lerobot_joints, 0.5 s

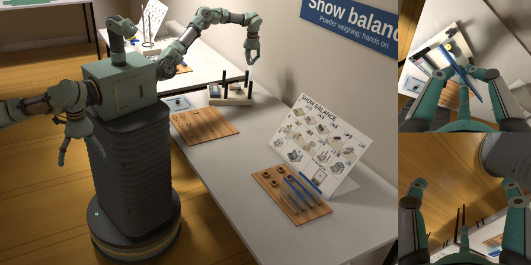R joints 125 67 -94 123 -112 134 100, 338 -328 273, 0 0 -100, 0 100 0, 142, tips 0 -82 147, 71 41 147, -71 41 147. L joints 30 125 -68 62 -74 92 -36, 83 792 226, 3 3 -100, 62 79 4, 1, tips 0 9 147, 6 -5 146, -7 -5 145. Torso joints 251. Base. Camera 1301 -636 1029, -62 53 -58, 64 77 2
{"right_j1.pos": 125.1, "right_j2.pos": 67.4, "right_j3.pos": -94.5, "right_j4.pos": 123.5, "right_j5.pos": -112.1, "right_j6.pos": 133.6, "right_j7.pos": 100.0, "right_grip.pos": 100, "right_thumb_x.pos": 0.0, "right_thumb_y.pos": -81.8, "right_thumb_z.pos": 146.7, "right_index_x.pos": 70.7, "right_index_y.pos": 40.8, "right_index_z.pos": 146.7, "right_middle_x.pos": -70.7, "right_middle_y.pos": 40.8, "right_middle_z.pos": 146.7, "left_j1.pos": 29.8, "left_j2.pos": 125.0, "left_j3.pos": -68.2, "left_j4.pos": 61.9, "left_j5.pos": -74.1, "left_j6.pos": 91.8, "left_j7.pos": -36.0, "left_grip.pos": 0, "left_thumb_x.pos": 0.0, "left_thumb_y.pos": 8.6, "left_thumb_z.pos": 146.8, "left_index_x.pos": 5.6, "left_index_y.pos": -5.3, "left_index_z.pos": 146.4, "left_middle_x.pos": -6.6, "left_middle_y.pos": -5.5, "left_middle_z.pos": 145.4, "t1.pos": 250.8, "forward.pos": 0.0, "left.pos": 0.0, "turn_left.pos": 0.0}

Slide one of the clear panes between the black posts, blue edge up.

{"right_j1.pos": 125.1, "right_j2.pos": 67.4, "right_j3.pos": -94.5, "right_j4.pos": 123.5, "right_j5.pos": -112.1, "right_j6.pos": 133.6, "right_j7.pos": 100.0, "right_grip.pos": 100, "right_thumb_x.pos": 0.0, "right_thumb_y.pos": -81.8, "right_thumb_z.pos": 146.7, "right_index_x.pos": 70.7, "right_index_y.pos": 40.8, "right_index_z.pos": 146.8, "right_middle_x.pos": -70.7, "right_middle_y.pos": 40.8, "right_middle_z.pos": 146.8, "left_j1.pos": 31.0, "left_j2.pos": 124.4, "left_j3.pos": -69.5, "left_j4.pos": 63.1, "left_j5.pos": -74.1, "left_j6.pos": 89.9, "left_j7.pos": -34.5, "left_grip.pos": 0, "left_thumb_x.pos": 0.0, "left_thumb_y.pos": -3.1, "left_thumb_z.pos": 140.4, "left_index_x.pos": -6.6, "left_index_y.pos": 4.1, "left_index_z.pos": 137.7, "left_middle_x.pos": 4.0, "left_middle_y.pos": 2.4, "left_middle_z.pos": 138.3, "t1.pos": 250.8, "forward.pos": 0.0, "left.pos": 0.0, "turn_left.pos": 0.0}
